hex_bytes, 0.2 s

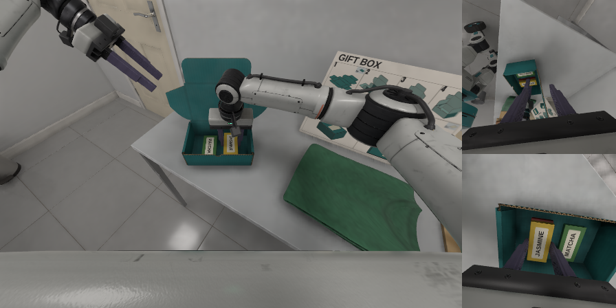R -1 457 384, 0 99 17, -100 0 0, 53. L -237 253 460, 62 79 -1, 1 0 100, 57. Base. Head 0 54. Camera 491, 0 81 58, 100 0 0

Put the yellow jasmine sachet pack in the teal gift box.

8008058038008008007AF8008008008008008008EF800800800800800
